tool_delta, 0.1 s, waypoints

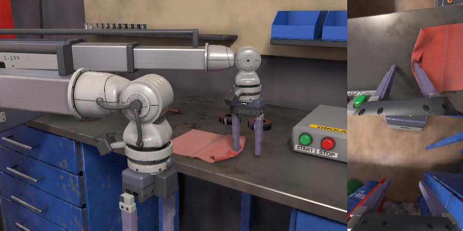R -38 358 472, 0 100 0, 58 0 81, 80. L 194 358 862, 5 100 -3, -81 5 58, 50. Camera 1279, 0 29 96, 100 1 0

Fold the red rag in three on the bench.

R500500500500500500500 L500487500500501500500
